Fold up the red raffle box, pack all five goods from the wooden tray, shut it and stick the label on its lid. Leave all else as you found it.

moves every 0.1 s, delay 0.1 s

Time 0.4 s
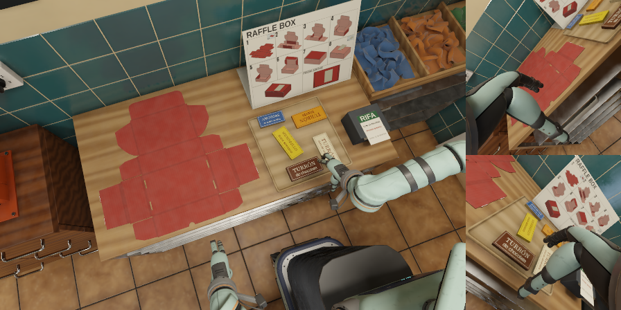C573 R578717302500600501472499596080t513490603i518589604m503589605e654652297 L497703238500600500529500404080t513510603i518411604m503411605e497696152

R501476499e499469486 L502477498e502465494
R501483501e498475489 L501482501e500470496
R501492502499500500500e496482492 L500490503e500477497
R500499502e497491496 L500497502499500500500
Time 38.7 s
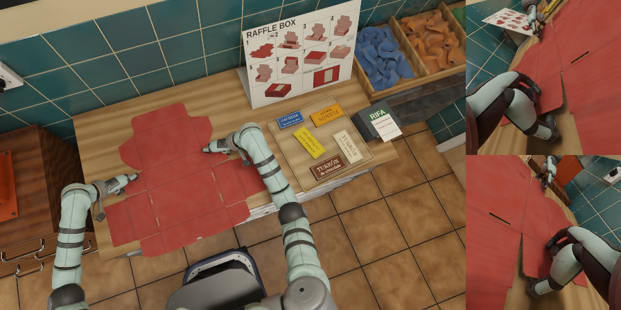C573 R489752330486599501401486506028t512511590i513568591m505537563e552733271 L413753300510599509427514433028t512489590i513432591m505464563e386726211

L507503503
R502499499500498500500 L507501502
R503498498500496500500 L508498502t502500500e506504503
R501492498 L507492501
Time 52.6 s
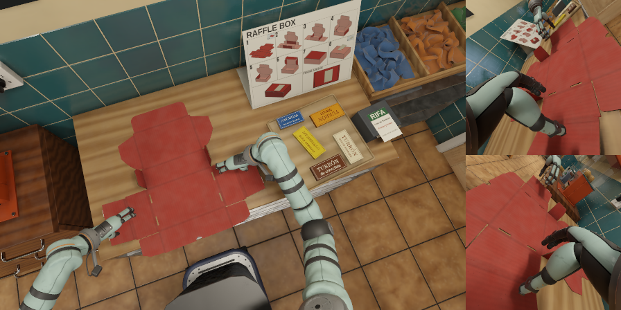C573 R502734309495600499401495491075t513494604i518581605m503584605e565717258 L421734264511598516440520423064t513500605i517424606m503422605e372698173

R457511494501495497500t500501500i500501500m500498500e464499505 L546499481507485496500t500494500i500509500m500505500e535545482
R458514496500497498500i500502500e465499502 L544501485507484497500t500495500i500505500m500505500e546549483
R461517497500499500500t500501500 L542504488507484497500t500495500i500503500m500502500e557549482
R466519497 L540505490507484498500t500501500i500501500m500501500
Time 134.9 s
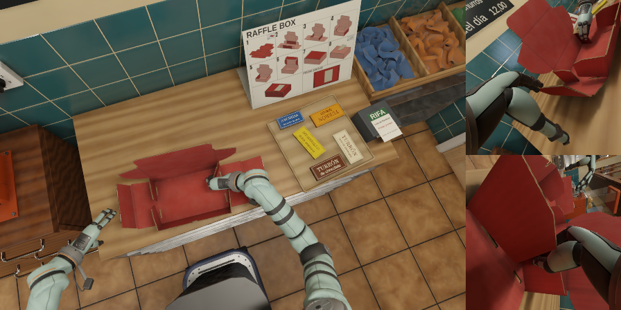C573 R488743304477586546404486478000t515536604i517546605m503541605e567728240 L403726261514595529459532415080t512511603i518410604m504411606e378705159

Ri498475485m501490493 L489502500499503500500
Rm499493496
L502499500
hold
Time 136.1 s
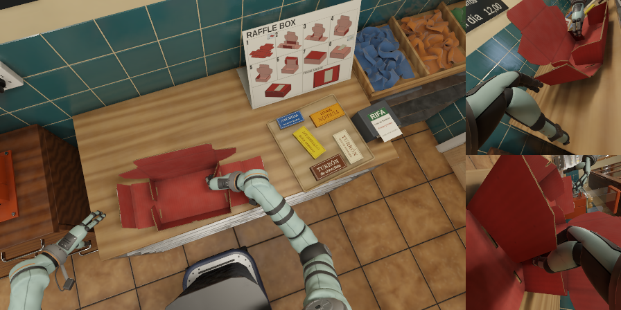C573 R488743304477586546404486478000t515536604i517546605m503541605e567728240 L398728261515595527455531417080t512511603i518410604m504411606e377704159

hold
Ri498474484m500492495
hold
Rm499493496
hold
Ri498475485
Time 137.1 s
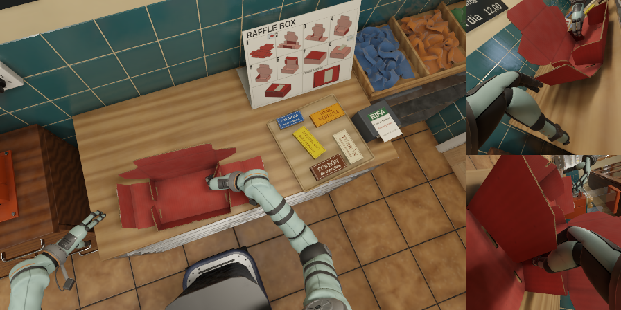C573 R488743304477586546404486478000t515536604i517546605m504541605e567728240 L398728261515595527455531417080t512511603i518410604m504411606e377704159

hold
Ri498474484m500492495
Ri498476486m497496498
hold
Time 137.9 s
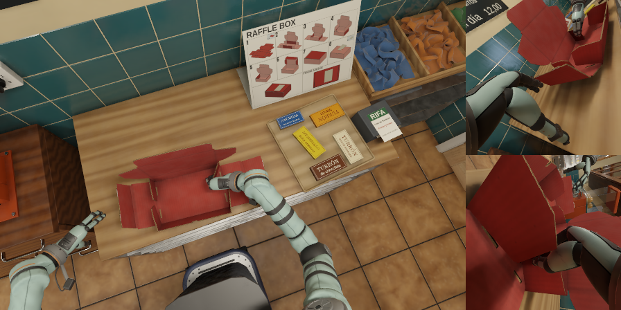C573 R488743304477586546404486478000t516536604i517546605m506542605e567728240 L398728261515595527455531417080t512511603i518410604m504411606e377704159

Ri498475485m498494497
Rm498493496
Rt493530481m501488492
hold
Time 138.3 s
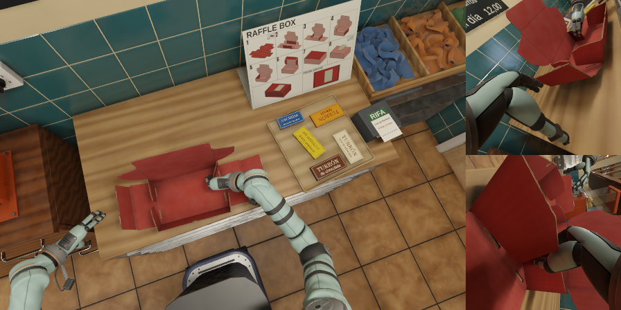C573 R488743304477586546404486477000t514536604i517546605m503542606e567728240 L398728261515595527455531417080t512511603i518410604m504411606e377704159

hold
Rm500490494
hold
hold
Rm500489493
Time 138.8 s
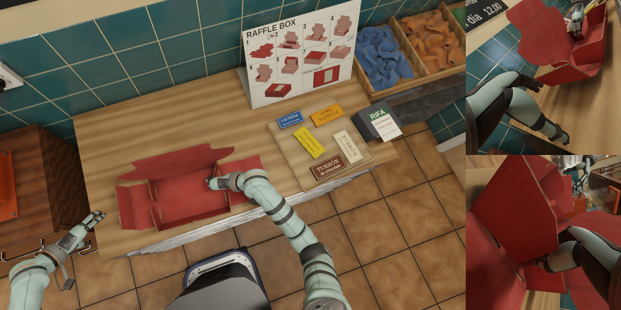C573 R488743304477586546404486477000t514536604i517546605m504542605e567728240 L398728261515595527455531417080t512511603i518410604m504411606e377704159

hold
hold
Rm499491495
hold
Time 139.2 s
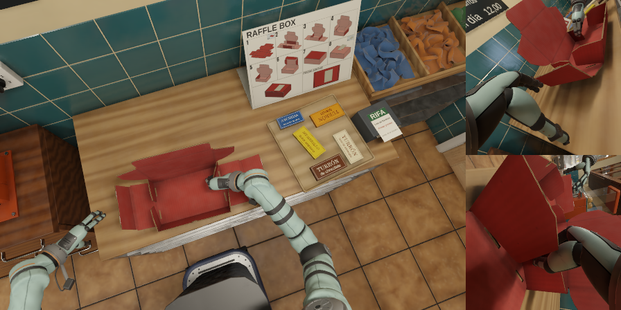C573 R488743304477586546404486477000t514536604i517546605m506542606e567728240 L398728261515595527455531417080t512511603i518410604m504411606e377704159

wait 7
Rt493530482m498490494
hold
hold
L509515502498500501500
L518532503496500502500
L521532505497499502500
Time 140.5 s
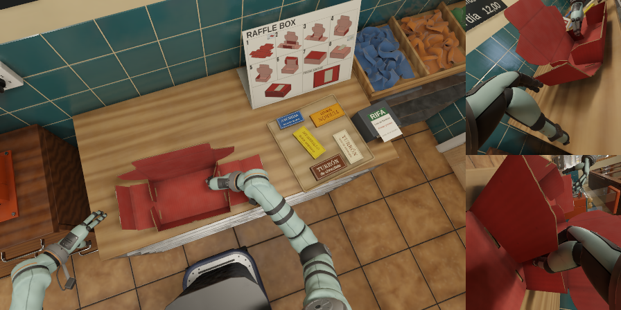C573 R488743304477586546404486477000t515536604i518546605m507542606e567728240 L400731261514595526454530416080t512511603i518410604m504411606e378706160

L523525506498499501500
L526514505e514516507
L527502505500498500500e514515506
L526491503501494500500
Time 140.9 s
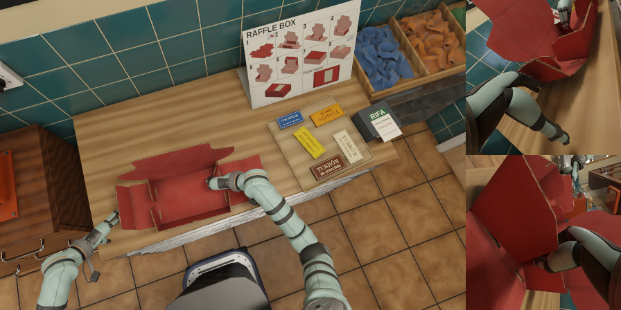C573 R488743304477586546404486477000t515536604i518546605m507542606e567728240 L411742263513597523455526415080t512511603i518410604m504411606e385715164

L525484500502490500500
L526483498502488499500
L527486497502487499500i501500500
L528488497502486500500
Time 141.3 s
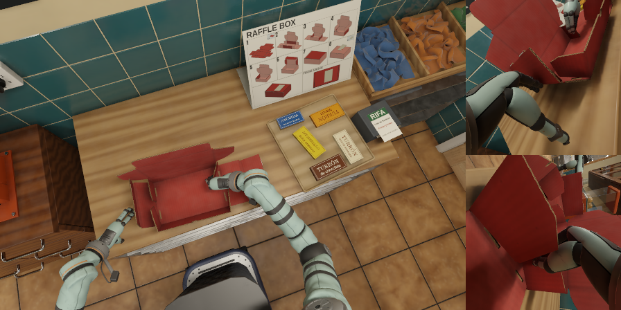C573 R488743304477586546404486477000t515536604i518546605m507542606e567728240 L421737264510596527467528410080t512511603i517411604m504411606e390719163

L530491497502485500500
Rt493530482i498476486m497489493 L530494498502484500500i502499500
L529495499501484500500
L527497501501484500500i503500500
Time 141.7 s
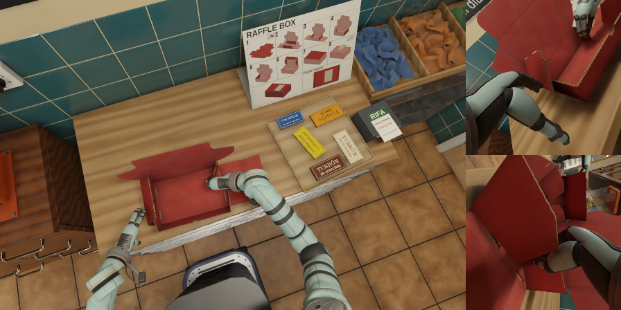C573 R488743304477586546404486477000t515536604i518546605m507542605e567728240 L434733263503595532492532406080t512511603i517410604m504411606e413732165

L525499503502483500500
L525501504502483501500e544509505
L523502505502485501500e531505508
Rt494529483m498488493 L514502504501491501500i503502501e516502505
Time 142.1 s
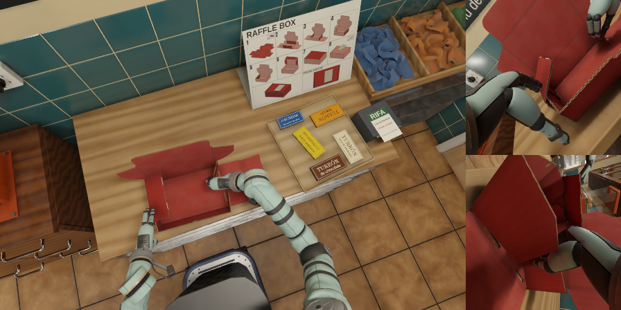C573 R488743304477586546404486477000t514536604i517546605m506542605e566728240 L443733264495594534515535407080t512511603i517409603m504411606e428736167

L506501502
Li503504501
Rm500487491 Li503504501
Li503505501
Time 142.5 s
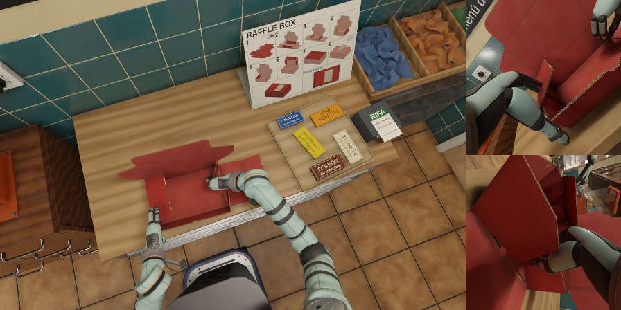C573 R488743304477586546404486477000t514536604i517546605m503542605e567728240 L447732264491593536523537410080t512511603i517409603m504411606e433737168

hold
Li503506502
Li503508503
Li502510503
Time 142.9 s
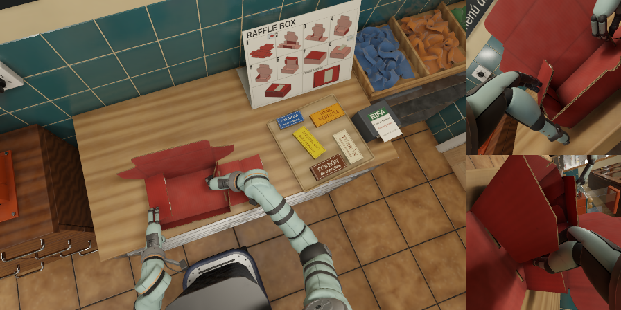C573 R488743304476586546404486477000t514536604i517546605m505542605e567728240 L447732265491593536523537410080t512511603i518409603m504411606e433737168

L501502500i502512503
Li502513503
Li501513503
Li501514503
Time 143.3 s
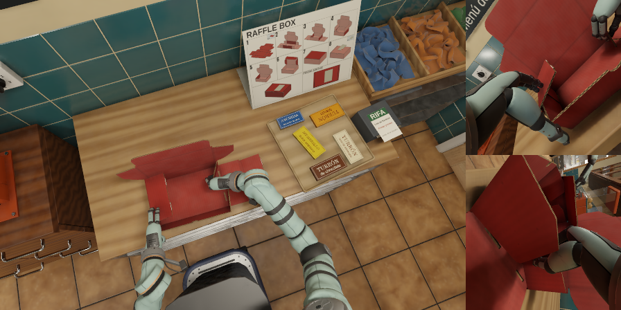C573 R488743304476586546404486477000t514536604i517546605m505542605e567728240 L447732265491593536523537410080t512511603i519412604m504411606e433737168

Li500514503
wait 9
Li500512503
hold
hold
hold
hold
hold
hold
hold
hold
Li500512502
hold
hold
hold
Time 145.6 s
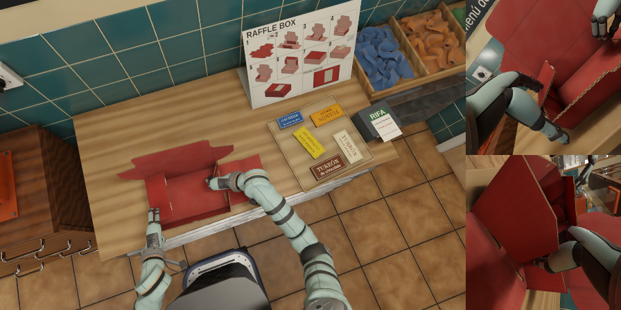C573 R488743304476586546404486477000t514536604i517546605m504542605e567728240 L447732265491593536523537410080t512511603i517414605m504411606e432737168

hold
hold
hold
Rt495528484m500486491
hold
hold
hold
hold
hold
hold
hold
hold
hold
Li501512502
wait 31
L499504505498500500500e497500506
L498504511498498500500e494499513
Rm501486490 L497505515e489498517
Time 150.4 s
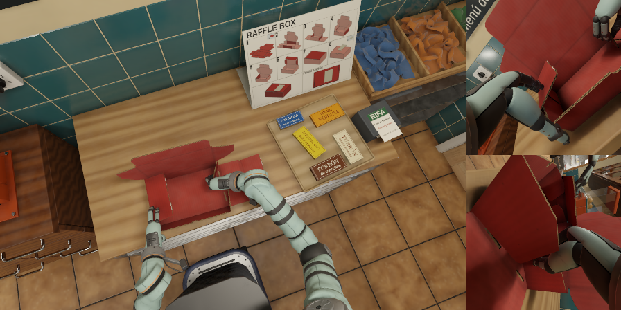C573 R488743304476586546404486477000t514536604i517546605m503542605e567728240 L446732266491593537525538411080t512511603i517419606m504411606e431736171

L496508517i501509502e483497518
L496512517497502500500e480496517
L497515517496503500500e484496514
L498515516496503500500t501496502i501505501e490497512
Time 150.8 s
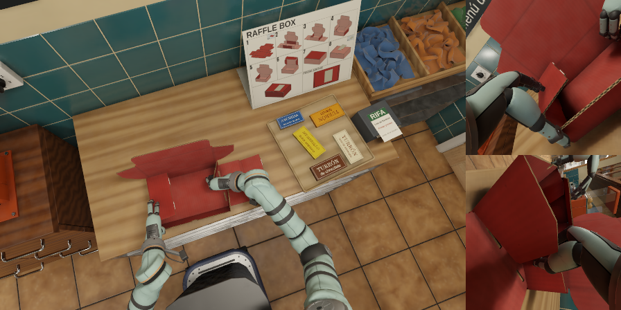C573 R489743304477586546404486477000t514535604i517546605m504542605e566728240 L446733272491593537524538411080t512514602i517419606m504411606e426735176

L500517514495503499500i502507501
L503518512494503499500t502495502
L504517510493504499500t502495502
L505516509492504499500e496498509
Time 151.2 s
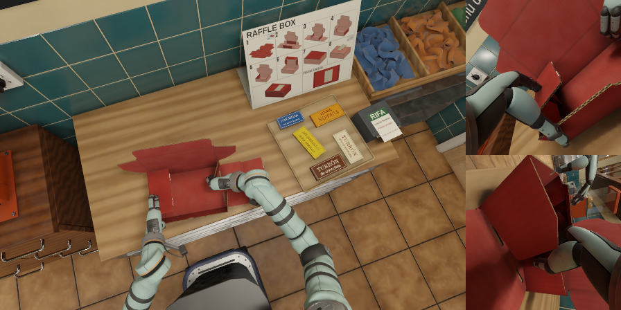C573 R489743304477585547404486478000t513534604i517545605m504541604e566728240 L446734275492593537522538410080t511512602i512413604m502409605e423734180

L505516509492504499500t503495502i507513503e494497511
L505516508t504494502e496498508
Li509513504m502504501
Lt505493503i510514504
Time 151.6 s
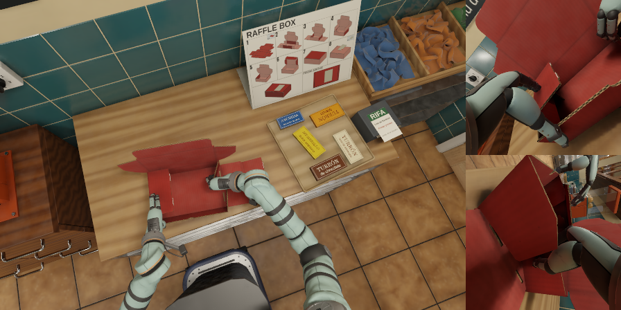C573 R489743304477586547403486478000t513534604i517545605m504541604e566728240 L446734275493593536521537409080t511511603i512413604m502408605e421734181

Lt505494502m503505501
Li510515503
Rt497530483m501488492 L503515507t506492503m504506501
L501509506496503500500t505490503i510515503
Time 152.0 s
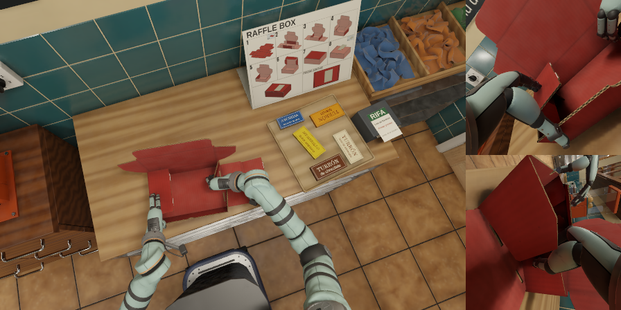C573 R489743304477586547403486478000t513534604i517545605m504541604e566728240 L446734276493593536521537409080t512514602i514412604m502408604e421734181

L499504505499503501500t505490504i510515504m503507502
L498501503503503502500t504489503i509514503
L498500501507502502500t502489503
L499500500505502502500m499498500
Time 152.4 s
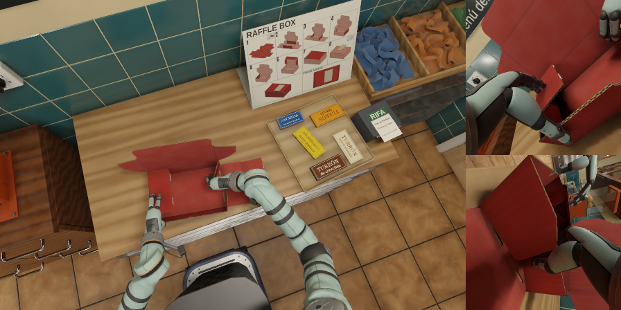C573 R489743304477586546404486478000t514535604i517545605m503541604e567728240 L446733276492590542519543412079t516509604i524420606m506414606e419733180

Lt500496501i500505501m498496499
Lt499498501i498503501
Lt498500500i497503500
Lt497501500i497501500
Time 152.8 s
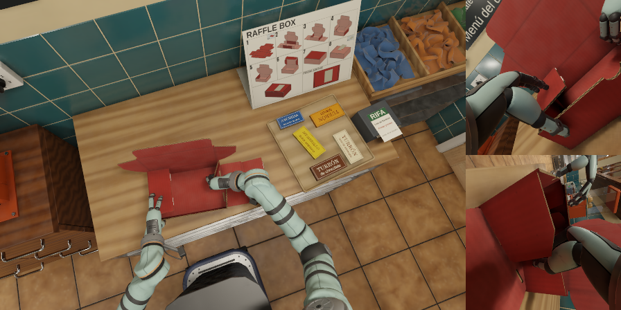C573 R489743304477586546404486478000t514535604i517545605m503541604e567728240 L446733276491589545517546413075t516505605i524424607m504411605e417733178

Lt497502499i497500500
Lt497503499i496500500
Lt499504499i496499500
Lt499504499
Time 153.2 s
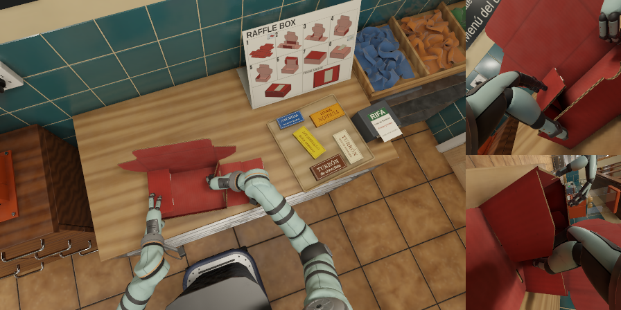C573 R489743304477586546404486478000t514535604i517545605m503541604e567728240 L445733276491589545517546413078t513508604i520422607m504411605e417733178

Lt500503499i498499499
Li498499499
hold
Li498499500
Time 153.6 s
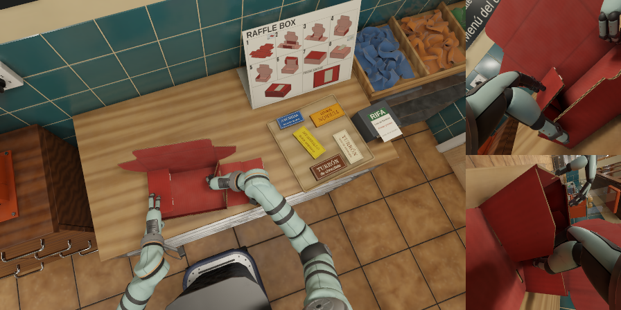C573 R489743304477586546404486478000t514535604i517545605m503541604e567728240 L445733276491589545517545413080t513510603i518421606m504411605e417733178

hold
Li499501500
hold
Li499503501
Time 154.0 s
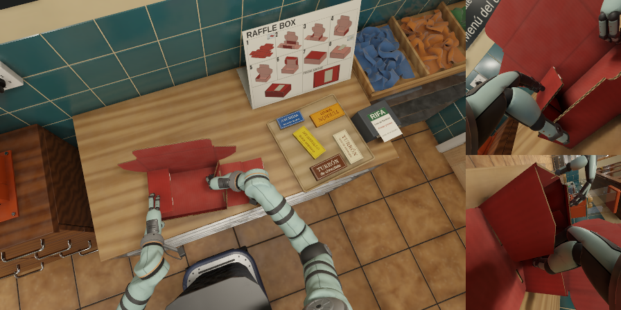C573 R489743304477586546404486478000t514535604i517545605m503541604e567728240 L445733276491589545517545413080t513511603i517420606m504411605e417733178

Li499504501
Li500504501
Li500502500
hold
Li500501500
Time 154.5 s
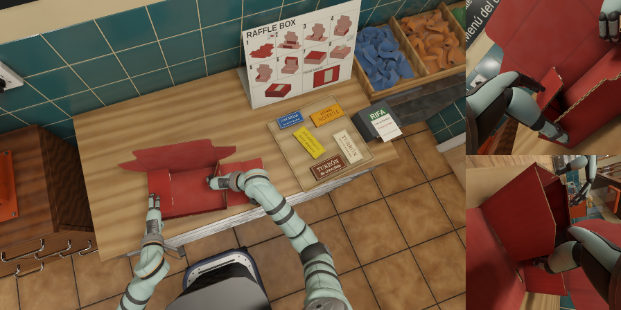C573 R489743304477586546404486478000t514535604i517545605m503541604e567728240 L445733276491589545517546413080t513511603i517421606m504411605e417733178

Li501502501
Li501501500
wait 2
Ri498476486m501489493 Li500502501
Li500503501
hold
Lt503483502i500509502
Lt503482502
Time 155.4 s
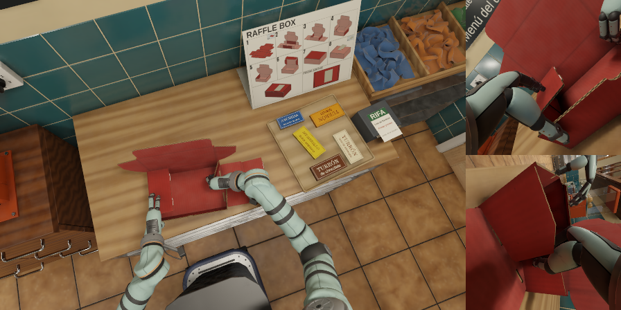C573 R489743304477586546404486478000t514534604i518545605m504541604e567728240 L445733276491589545517546413079t513508604i517421607m504411605e417733178

Lt503482501
Lt503480497
Lt503479496
Lt503479494
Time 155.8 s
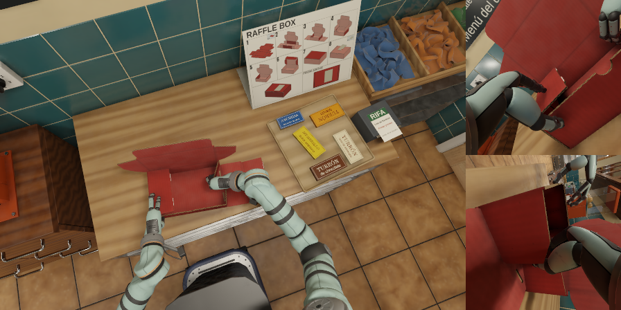C573 R489743304477586546404486478000t514534604i518545605m504541604e567728240 L445733276491589545517546413060t516490604i517424608m504411605e417733178

hold
Lt501492499
Lt500498502
hold
